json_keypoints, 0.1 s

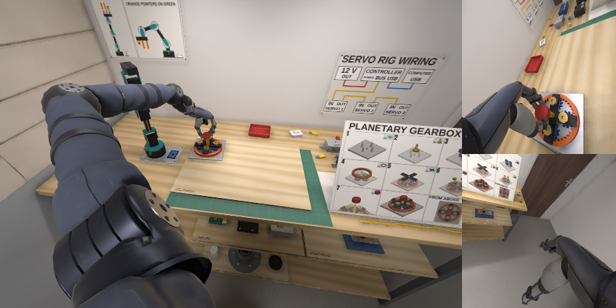R 388 -434 268, 0 0 -100, 100 0 0, 96, tips 15 -12 123, 21 106 124, 4 106 125, -13 107 122, -28 104 102. L 435 665 98, 0 0 -100, -100 8 0, 26, tips 16 -26 124, 25 -66 126, 5 -66 125, -10 -43 56, -22 -42 51. Base. Head 52 40. Camera 103 67 547, 47 60 -64, 79 -62 0
{"right": {"points": [388.3, -434.1, 388.1, 330.3, -434.0, 268.1, 446.3, -434.0, 268.1], "thumb": [14.9, -12.0, 123.1], "index": [21.1, 105.6, 124.2], "middle": [3.9, 106.2, 125.3], "ring": [-12.5, 106.7, 121.6], "little": [-28.2, 104.4, 102.2]}, "left": {"points": [434.4, 665.0, 217.9, 411.8, 666.5, 97.8, 457.5, 662.8, 97.9], "thumb": [15.8, -25.5, 124.1], "index": [24.6, -66.5, 125.8], "middle": [5.4, -66.2, 124.6], "ring": [-10.5, -43.0, 55.7], "little": [-21.9, -41.7, 50.7]}, "base": [0.0, 0.0, 0.000], "head": [0.905, 0.696]}

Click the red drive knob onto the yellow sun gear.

{"right": {"points": [388.4, -433.9, 388.2, 330.4, -433.8, 268.2, 446.4, -433.8, 268.2]}, "left": {"points": [436.0, 663.9, 215.7, 420.8, 664.8, 95.7, 451.8, 662.2, 95.7], "thumb": [18.1, -46.9, 117.4], "index": [22.5, -53.9, 122.3], "middle": [5.4, -57.4, 121.5], "ring": [-10.7, -43.3, 55.6], "little": [-21.3, -41.3, 51.3]}, "base": [-0.1, 0.0, 0.000]}
